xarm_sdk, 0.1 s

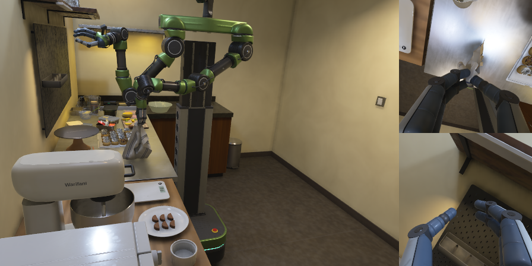R 199 -728 1580, 27 -96 6, -79 -19 58, 33, tips 0 -26 145, 12 25 147, -12 25 147. L 255 -428 1149, 0 0 -100, -97 -25 0, 0, tips 0 17 143, 12 0 145, -12 0 145. Camera 1767 -591 1606, -90 30 -31, 30 95 7
right.set_servo_cartesian([199.3, -727.7, 1580.0, 84.4, -54.2, 20.2])
right.set_gripper_position(224)
right.move_thumb(0.0, -25.6, 145.1)
right.move_index(11.5, 24.8, 146.6)
right.move_middle(-11.5, 24.8, 146.6)
left.set_servo_cartesian([255.1, -428.5, 1148.7, -180.0, -0.2, -75.7])
left.set_gripper_position(0)
left.move_thumb(0.0, 17.3, 143.1)
left.move_index(11.5, 0.2, 145.1)
left.move_middle(-11.5, 0.3, 145.4)

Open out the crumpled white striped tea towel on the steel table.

right.set_servo_cartesian([199.5, -727.4, 1589.7, 84.3, -54.2, 20.3])
right.set_gripper_position(228)
right.move_thumb(0.0, -25.8, 145.0)
right.move_index(11.5, 25.3, 146.5)
right.move_middle(-11.5, 25.3, 146.5)
left.set_servo_cartesian([255.2, -428.6, 1158.4, -180.0, -0.2, -75.7])
left.move_thumb(0.0, 3.5, 138.0)
left.move_index(11.5, 11.5, 139.0)
left.move_middle(-11.5, 12.2, 139.2)
